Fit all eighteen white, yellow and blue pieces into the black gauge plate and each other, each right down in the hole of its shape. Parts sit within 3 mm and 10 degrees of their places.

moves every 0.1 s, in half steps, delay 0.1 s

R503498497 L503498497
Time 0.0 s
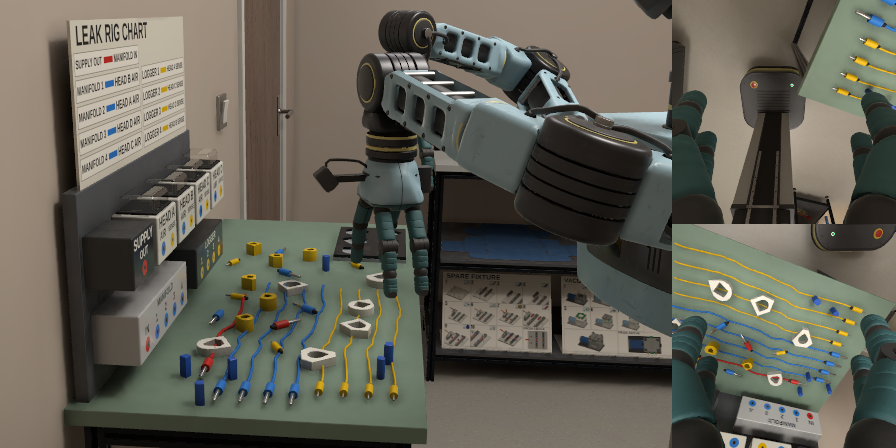C515 R525562570500600500525500403112t519434631i519566631m481566631r481434631e586527611 L513573485500600500475500597112t519566631i519434631m481434631r481566631e548532418

B500499500
B500495499
L503500500 B500490498
B500486496
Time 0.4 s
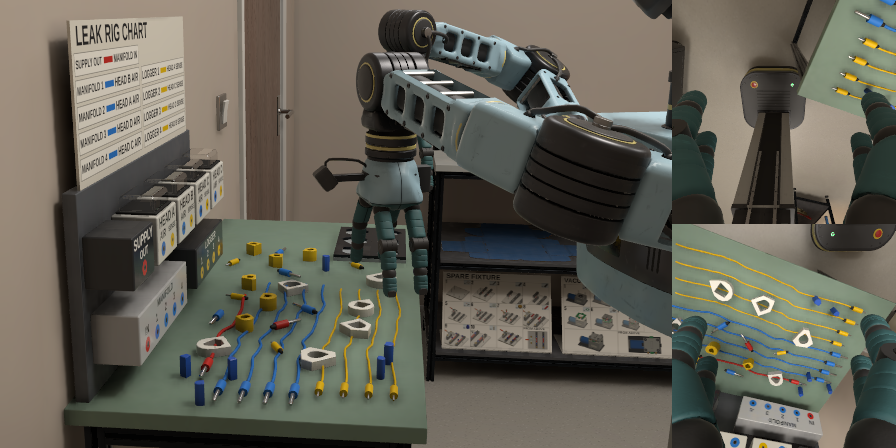C515 R525561571500600500525500403112t519434631i519566631m481566631r481434631e586527612 L513573485500600500475500597112t519566631i519434631m481434631r481566631e548532419

B501481495
R503500503 B501476494
B501472494
B500468493
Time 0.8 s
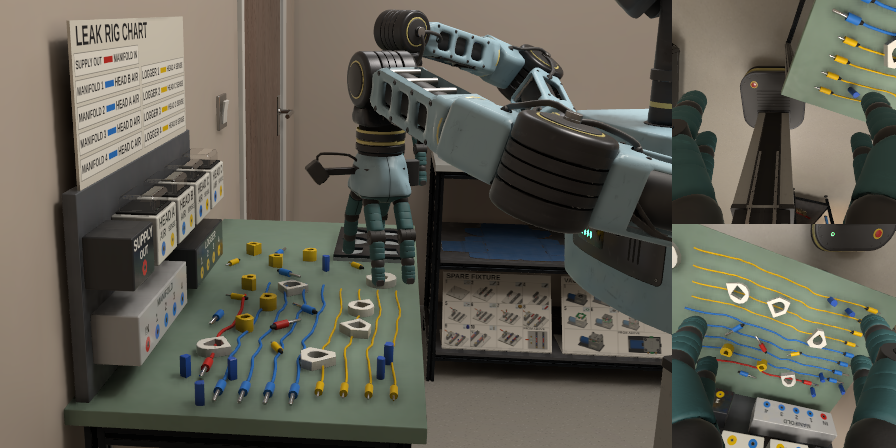C515 R523561582500600500524500403112t519434631i519566631m481566631r481434631e585527620 L510573496500600500476500597112t519566631i519434631m481434631r481566631e545532428

B500464491
B501460490
B501457490
B501454489
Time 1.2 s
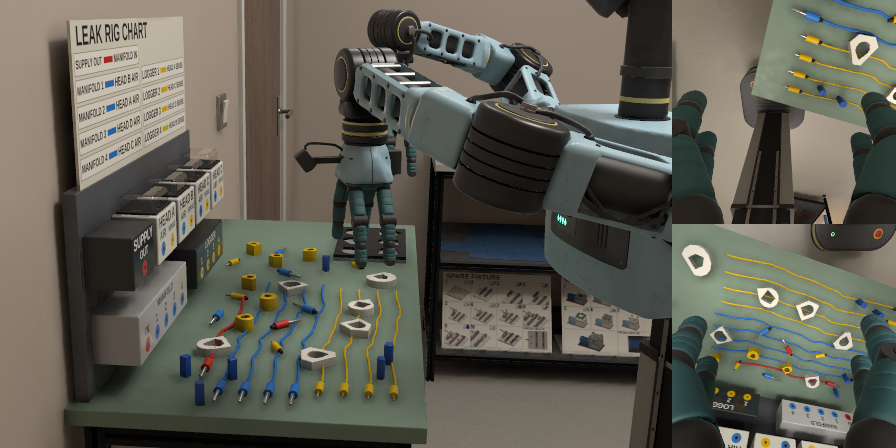C515 R521561600500600500521500402112t519434631i519566631m481566631r481434631e585527636 L506573515500600500479500598112t519566631i519434631m481434631r481566631e539532445

B501450488
B501447487
B501445487
B501443487
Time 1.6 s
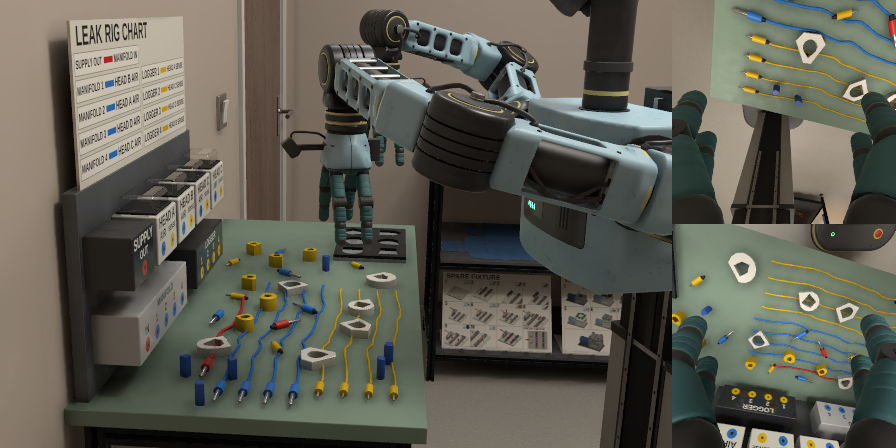C515 R519562625500600500517500402112t519434631i519566631m481566631r481434631e584527658 L501573541500600500483500598112t519566631i519434631m481434631r481566631e531532468

B500441486
B500440485
B501439485
B501439485
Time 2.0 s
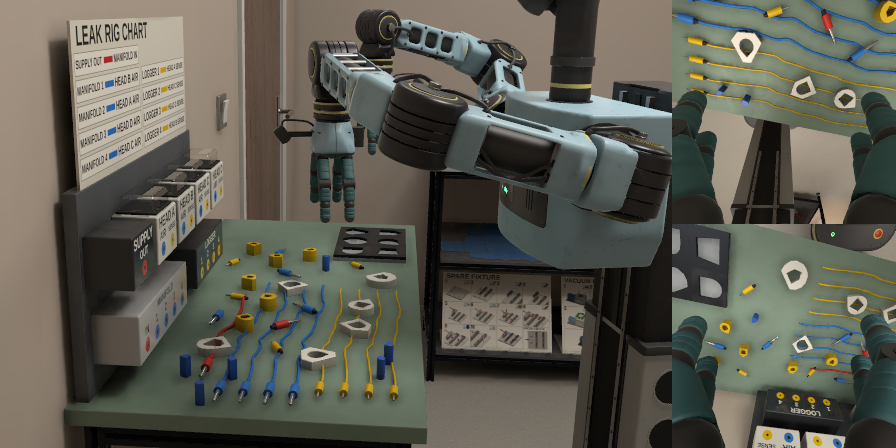C515 R519562655500600500513500401112t519434631i519566631m481566631r481434631e585527684 L496573571500600500487500599112t519566631i519434631m481434631r481566631e524532497

B501438485
B501438486
B501438486
B501439485
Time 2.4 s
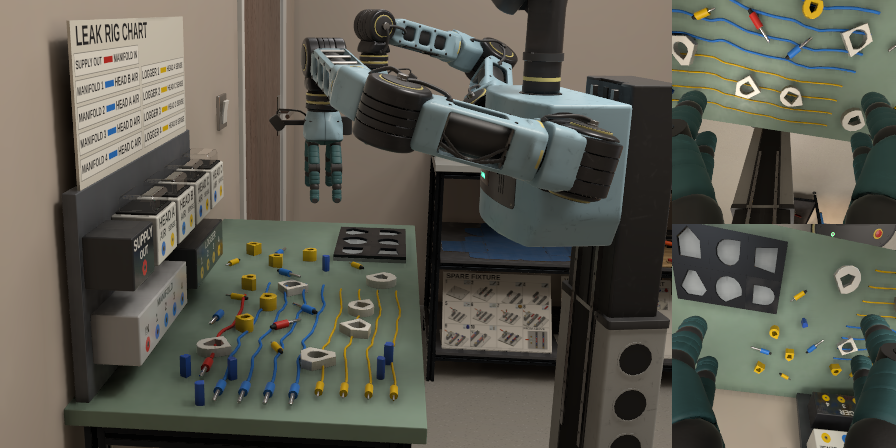C515 R519562685500600500509500400112t519434631i519566631m481566631r481434631e586527712 L493573603500600500491500600112t519566631i519434631m481434631r481566631e517532527

B501441485
B501442486
B501444487
B501446487
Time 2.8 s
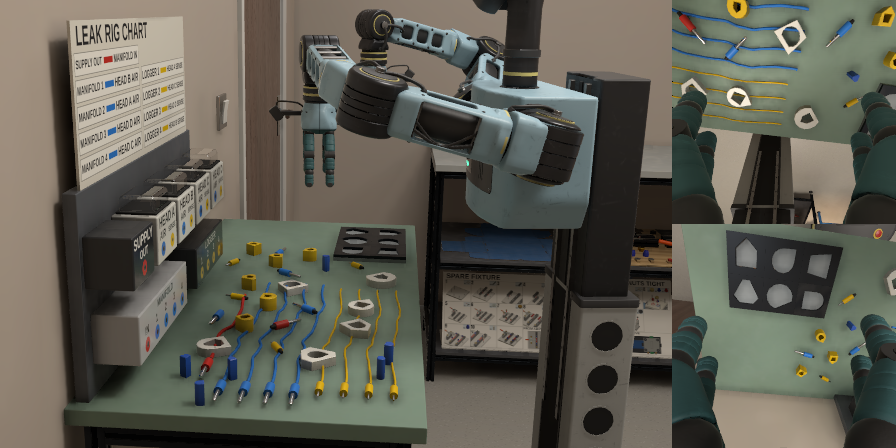C515 R521562715500600500504500400112t519434631i519566631m481566631r481434631e589527739 L491573634500600500496500600112t519566631i519434631m481434631r481566631e512532557

B501449488
B501452489
B500455489
B500458490
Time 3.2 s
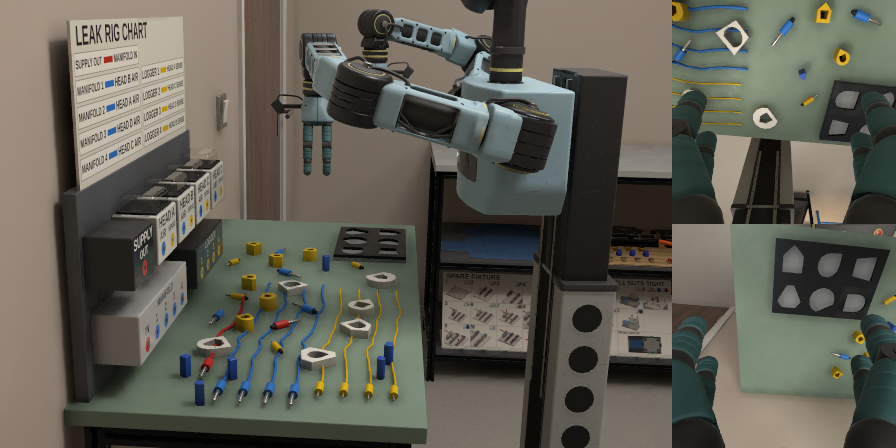C515 R523562740500600500500500400112t519434631i519566631m481566631r481434631e592527761 L490573660500600500500500600112t519566631i519434631m481434631r481566631e508532583

B501461491
B501465492
B501470493
B501474494
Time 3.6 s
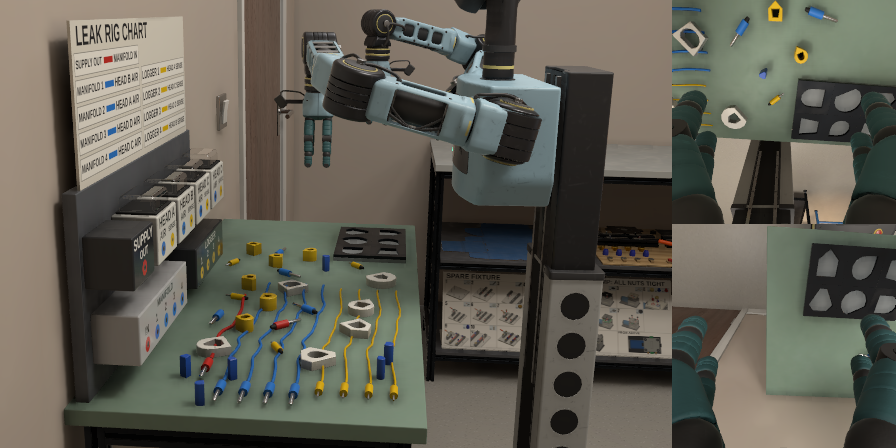C515 R525562758500600500498500400112t519434631i519566631m481566631r481434631e595527779 L490573679500600500502500600112t519566631i519434631m481434631r481566631e506532603

B500479495
B500483496
B500488497
B500492498
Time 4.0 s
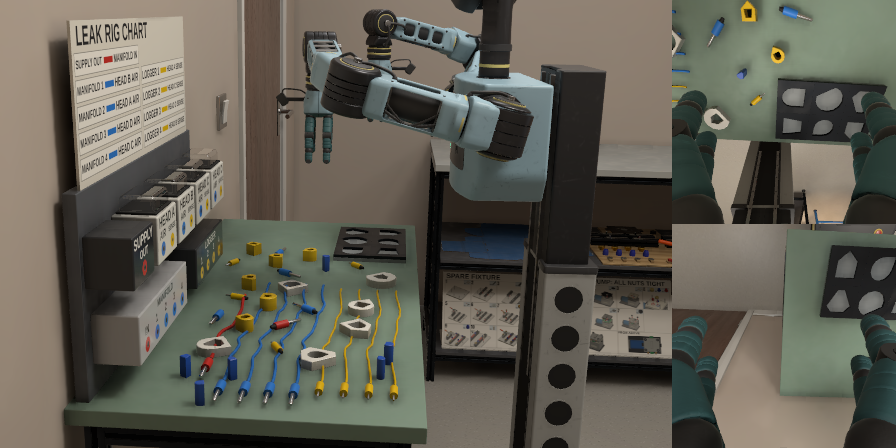C515 R527562768500600500496500400112t519434631i519566631m481566631r481434631e597527788 L491573689500600500504500600112t519566631i519434631m481434631r481566631e505532614

hold
hold
hold
hold
